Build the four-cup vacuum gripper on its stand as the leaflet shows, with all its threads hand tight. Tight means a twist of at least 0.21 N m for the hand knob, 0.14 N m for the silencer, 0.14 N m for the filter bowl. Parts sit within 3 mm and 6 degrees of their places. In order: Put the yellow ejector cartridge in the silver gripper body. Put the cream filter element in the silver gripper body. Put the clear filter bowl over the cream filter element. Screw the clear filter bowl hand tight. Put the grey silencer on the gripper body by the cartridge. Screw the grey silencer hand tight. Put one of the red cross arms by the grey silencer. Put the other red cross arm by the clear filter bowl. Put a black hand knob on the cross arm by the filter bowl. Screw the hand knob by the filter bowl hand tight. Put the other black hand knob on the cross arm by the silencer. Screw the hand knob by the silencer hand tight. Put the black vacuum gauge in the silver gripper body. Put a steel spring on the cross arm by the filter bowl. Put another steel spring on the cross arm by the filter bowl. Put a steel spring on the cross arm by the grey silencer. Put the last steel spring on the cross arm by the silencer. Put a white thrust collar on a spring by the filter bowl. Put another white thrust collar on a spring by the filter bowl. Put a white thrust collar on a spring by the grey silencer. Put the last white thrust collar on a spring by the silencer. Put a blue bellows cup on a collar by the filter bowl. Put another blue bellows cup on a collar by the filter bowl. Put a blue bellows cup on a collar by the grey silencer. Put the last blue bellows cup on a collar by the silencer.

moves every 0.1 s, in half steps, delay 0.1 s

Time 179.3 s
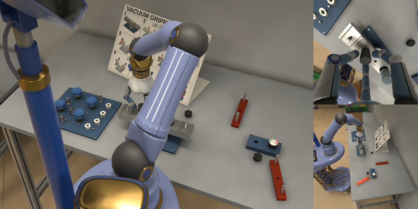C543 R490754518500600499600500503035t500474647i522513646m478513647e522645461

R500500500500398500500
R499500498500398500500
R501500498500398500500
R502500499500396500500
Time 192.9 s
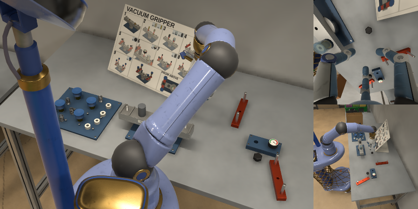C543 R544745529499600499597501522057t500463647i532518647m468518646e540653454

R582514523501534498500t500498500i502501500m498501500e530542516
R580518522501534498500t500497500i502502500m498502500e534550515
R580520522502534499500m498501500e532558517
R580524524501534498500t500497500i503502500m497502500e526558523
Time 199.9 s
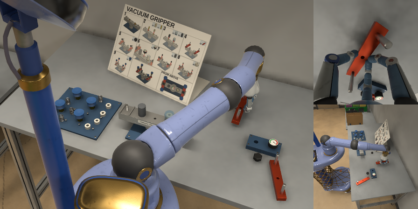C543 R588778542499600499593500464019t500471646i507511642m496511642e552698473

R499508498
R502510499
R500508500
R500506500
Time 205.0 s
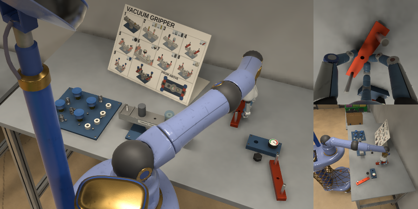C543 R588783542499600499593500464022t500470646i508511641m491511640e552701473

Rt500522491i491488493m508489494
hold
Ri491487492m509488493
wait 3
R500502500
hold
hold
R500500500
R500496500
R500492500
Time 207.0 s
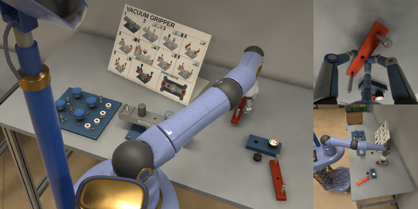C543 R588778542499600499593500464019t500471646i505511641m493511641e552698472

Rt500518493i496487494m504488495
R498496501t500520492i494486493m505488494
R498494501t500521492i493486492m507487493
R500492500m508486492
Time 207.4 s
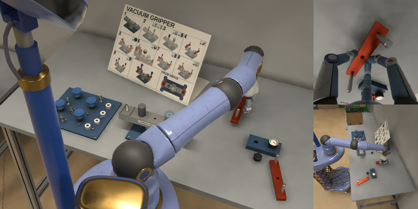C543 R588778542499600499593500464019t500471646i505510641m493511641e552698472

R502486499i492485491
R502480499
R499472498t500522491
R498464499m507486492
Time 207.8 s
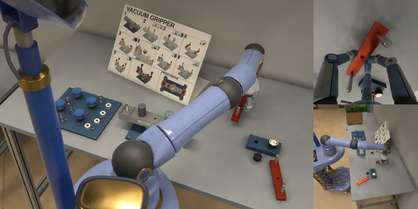C543 R588775542499600499593500464019t500470646i505510641m493510641e552696472

R493456498
R486454496
R475454493499500498500
R467454489
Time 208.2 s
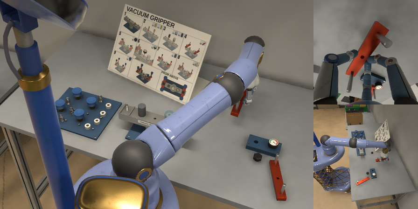C543 R586766541500600499593500464019t500470646i505510641m493510641e552691470

R461458489
R457464488
R454470487i493484491
R452472487500500500500
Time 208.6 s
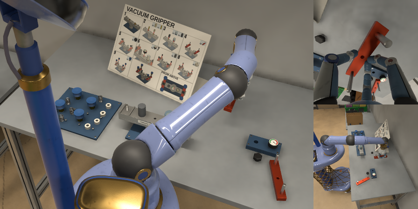C543 R577758539501600499593499464019t500470646i505510641m493510641e552680465

R452474485
R449474484
R449476484
R448476487498500501500
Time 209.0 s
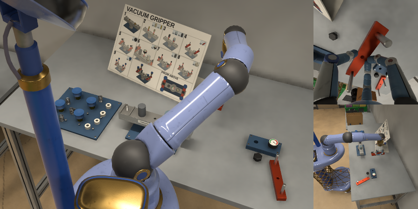C543 R567753536502600500593498464019t500470646i505510641m493510641e551671460

R448478488
R448478488
R450480488500500500500
R448482488
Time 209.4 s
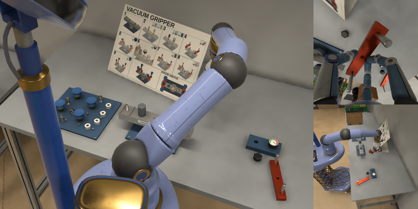C543 R556749533502600499593498464019t500470646i505510641m493510641e548664458

R447484489
R447484489498500501500
R446486487
R445488485500500500500
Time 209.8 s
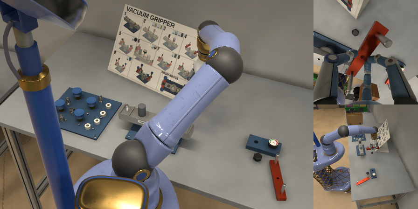C543 R545746531503600499593497464019t500470646i505510641m493510641e544658456

R445490485i494484492m506485492
R444490488500500500500
R443492490
R443492490
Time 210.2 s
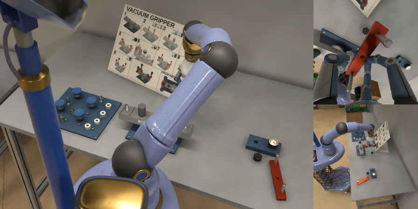C543 R533744528503600499593497464019t500470646i505510641m493510641e540653454

R445494490
R447494489498500499500
R445494490
R445494492
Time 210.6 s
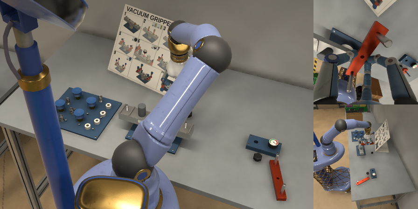C543 R521743526504600498593495464019t500470646i505510641m493510641e536650455

R446496493500500500500
R445496492
R445494492
R445496492
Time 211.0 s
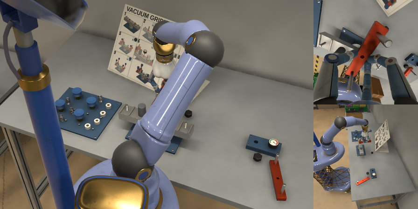C543 R510743524505600498593495464019t500470646i505510641m493510641e531647456

R444496494500500500500
R444496494
R443496496
R443498498500500500500
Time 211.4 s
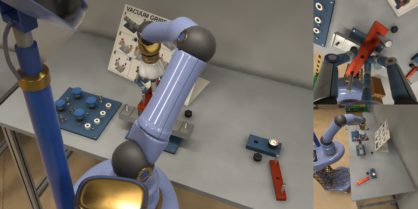C543 R498742523505600498593495464019t500470646i505510641m493510641e526645458

R443500498
R444502496
R447506497500500500500
R451510498
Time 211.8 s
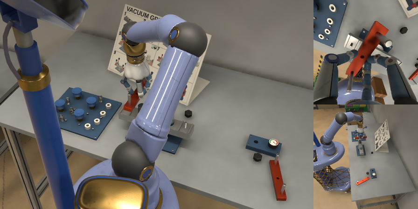C543 R486743522505600498593494464019t500470646i505510641m493510641e521645462

R463516501
R475520501500500500500
R484522501
R490518501t500521491i495483492m506485492
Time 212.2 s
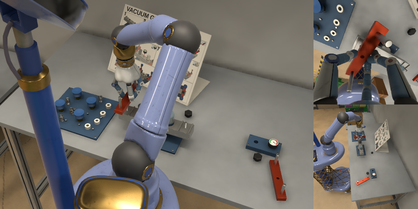C543 R479747523506600498593494464019t500470646i505510641m493510641e517646467

R496512499500500500500
R498506499
Rt500522491i491488492m508489493
R500500500
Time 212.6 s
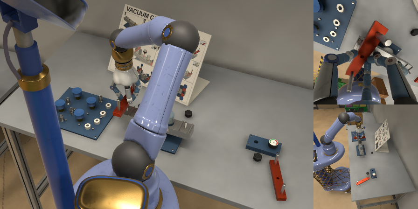C543 R477750523506600497593493464019t500470646i506509641m493510640e517648469

hold
hold
hold
R502500499499500498500
R502504499
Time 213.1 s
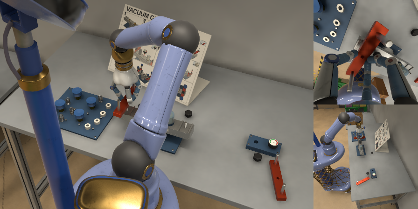C543 R477750523506600497593493464019t500471646i505510641m493510641e517648469

R499506498499500496500
R499506498
R500504500499500498500
R502504499
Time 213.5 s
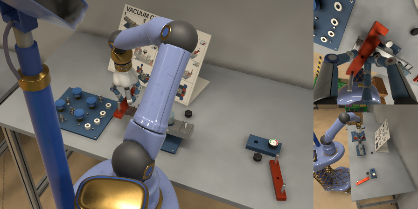C543 R478751522508600497593491464019t500471646i505510641m493510641e516648470

R502504499
R499506498
R500506500
R502506499
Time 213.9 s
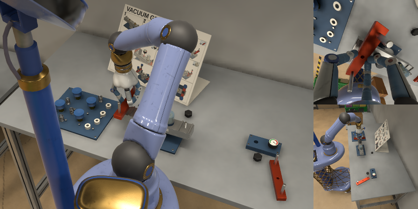C543 R478753522509600497593491464019t500471646i505510641m493510641e516649471

R502504499
R501504498
R502504499
R500506500
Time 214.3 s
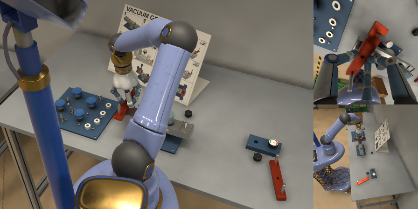C543 R478754522508600496593491464019t500471646i505510641m493510641e516649472

R500506500
R502506499
R502504499i491487491m509488492
R500504500
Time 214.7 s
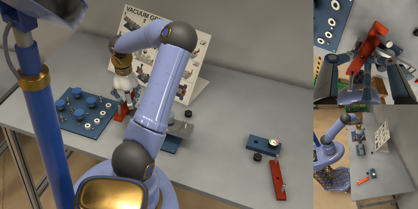C543 R478756522509600496593491464019t500471646i505510641m493510641e516650473

R500504500
R500504500
R499504498
R501504498
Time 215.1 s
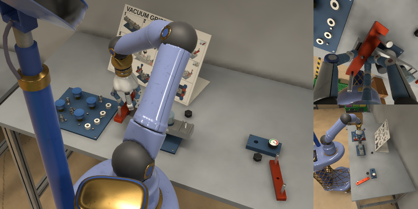C543 R478757523509600496593491464019t500471646i505510641m493510641e516651473

R502502499
hold
R502500499
R502500499
R502500499
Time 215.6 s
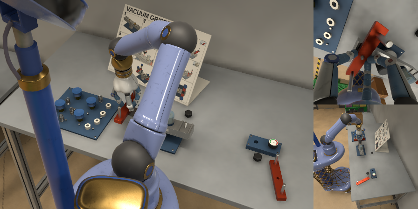C543 R478758522509600496593491464019t500471646i505510641m493510641e516651474

R502500499
R500502500
R500504500
R502504499
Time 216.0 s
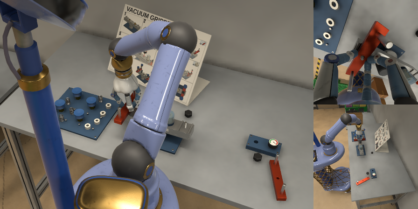C543 R478759523509600496593491464019t500471646i505510641m493510641e516651474

hold
R500498500
R502498499
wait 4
R502500499i491488492m509491493
Rt500515494i498492496m502495497
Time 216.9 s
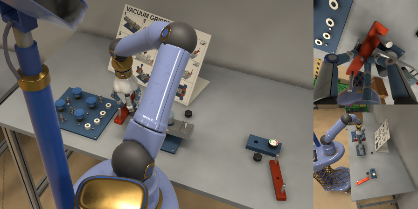C543 R478759523508600497593491464019t500471646i505510641m493510641e516652474

Rt500504499i513501503m489503503
Rt500495501i523507506m479509506
Rt500494501i525508506m477509506
Rt500494501i522508504m482506504
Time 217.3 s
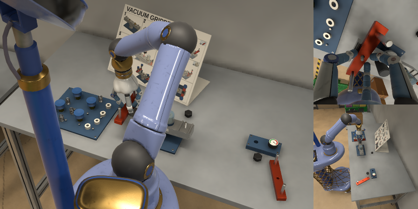C543 R478759523508600497593491464037t500468646i519513645m481515645e516652474

Rt500496500i509503501m492501501
Rt500499500i502500500m498499500
Rt500501500i498499500
hold
hold
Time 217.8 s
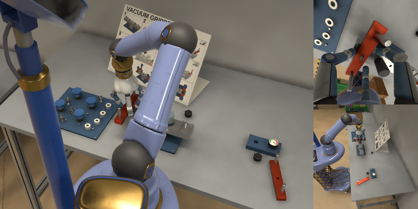C543 R478759523509600496593491464055t500465647i531518647m469518647e516652474

hold
R500496500
R500490500501500502500
R499482498
R499474498501500504500
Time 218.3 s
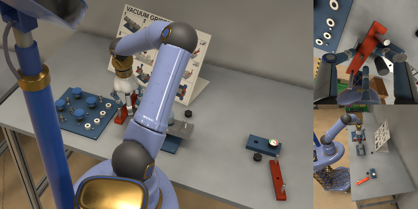C543 R478758523508600497593492464054t500465647i531517647m469518647e516651474

R498466499502500506500
R496458499502500508500
R494454500502500508500
R496454501502500506500
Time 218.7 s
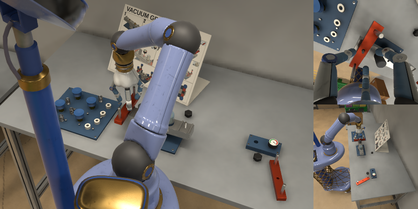C543 R477750522504600498593496464054t500465647i531517647m470518647e518648469

R496462501502500506500
R496470501
R498480501499500504500
R498488501
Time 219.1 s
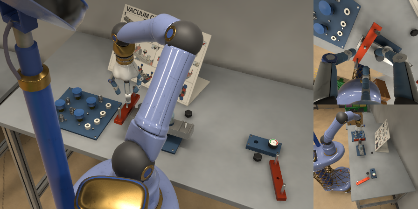C543 R476742523500600500593500464054t500465647i531517647m470518647e518645465

hold
hold
hold
R504498499500498500500
R507498496500494500500
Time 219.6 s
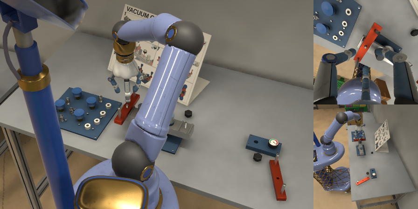C543 R476742523499600499593501464054t500465647i531517647m470518647e519645464

R514496492500488500500
R520494490500482500500
R529490487500476500500
R537490485500470500500
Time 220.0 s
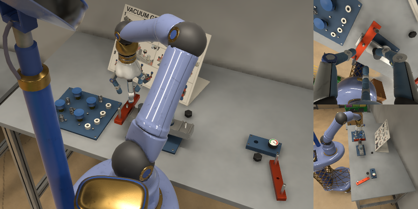C543 R479741521499600499596501471054t500465647i531517647m470518647e521644462

R544490480500466500500
R548492479500464500500
R548494479500464500500
R548496479500462500500t500499500m499500500
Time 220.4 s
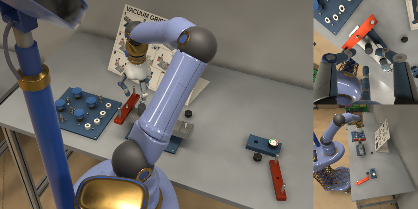C543 R488739517499600500600501495054t500465647i531517647m469518647e527644455

R547496477500462500500
R547498477498462499500
R547502477498462499500
R549504477500462500500i501501500e541518469
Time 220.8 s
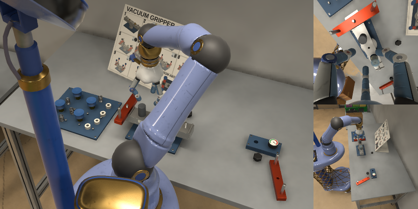C543 R498738513499600500597501523055t500464647i531517647m469518647e534645448

R549504477500464500500e540520467
R549504477500462500500e538522466
R547504477499462498500e532520467
R547504477498462499500t500499500
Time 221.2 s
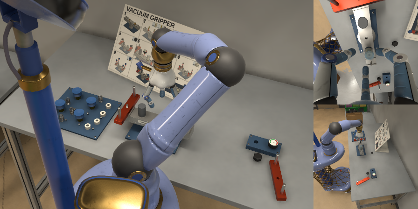C543 R509739509499600500587501549056t500464647i531518647m469518647e543649440

R546504478498462501500
R546506480500464500500
R548504479499462498500
R548502479499462498500m499501500
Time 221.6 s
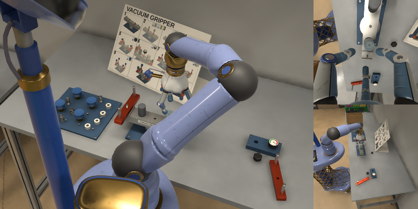C543 R519740504500600499570501571056t500463647i532518647m469518647e549654433

R549502477500462500500e528528462
R547504477500464500500e528530462
R547504475499464498500e523528464
R547502477499462498500i501500500
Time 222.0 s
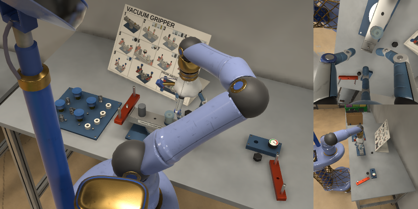C543 R530741500500600499548501588057t500463647i532518647m468518647e555659425

R547502475500462500500
R549502475500462500500
R547502477499462498500
R547504477499462498500t500499500
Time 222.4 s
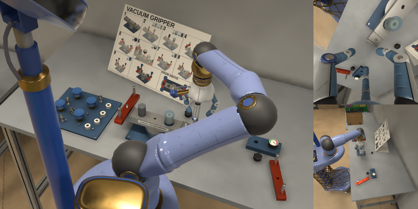C543 R540741495500600500521500598058t500463647i532518647m468519647e559665417

R547504477498462499500e514530471
R547504477498462499500
R547504477500462500500
R547506477500462500500i501501500m499500500
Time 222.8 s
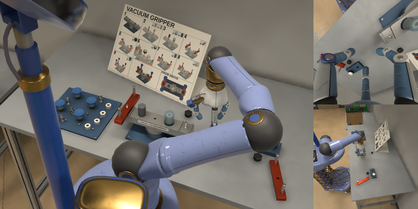C543 R550742491500600499493501600058t500462647i532518647m468519647e562671410

R547506477499462498500
R546508478499462498500
R547506477499464498500
R547504477500462500500e496500478
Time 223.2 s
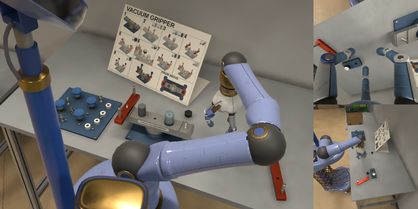C543 R560743486501600500466500594059t500462647i533519647m467519647e563676404

R550502479500462500500e494496479
R547502477499462498500t500499500m499501500e498504480
R549504475499462498500e494496481
R547506475499462498500e493492483
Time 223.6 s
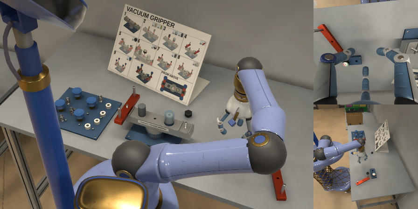C543 R569744482500600500441500581060t500462647i533519647m467519647e562677399

R546506478499464498500
R548506479500462500500
R546510478500462500500e497502489
R545516476499462498500e495498489
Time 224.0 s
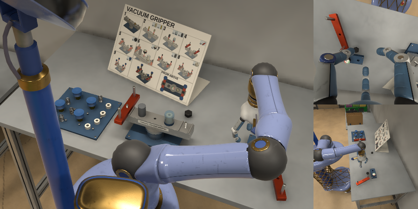C543 R579745477500600500421500561061t500461647i533519647m466519647e562678396

R543518477499462498500e499508490
R542520479500462500500e500506492
R542520479500462500500e498500494
R542522479499462498500e500504494
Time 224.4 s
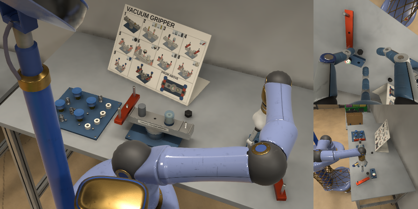C543 R588749472500600500407500537061t500461647i533519647m466519647e562679394

R540526480501462498500e499500496
R538530480501464498500e499502498
R533532479499474498500e503512497
R532536482500484500500e504512501
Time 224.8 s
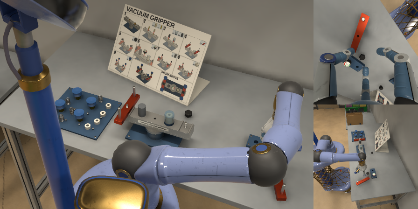C543 R596755467500600501400500510061t500461647i533519647m466519647e562680394

R527538486500492500500e504502505
R518538490e504504505
R513532494
R509526495
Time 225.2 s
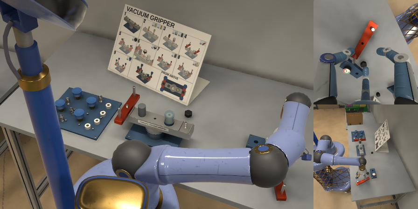C543 R602763464500600501400500502061t500461647i533519647m466519647e563682394

R506516498
R502510499e499494504
Re497490505
hold
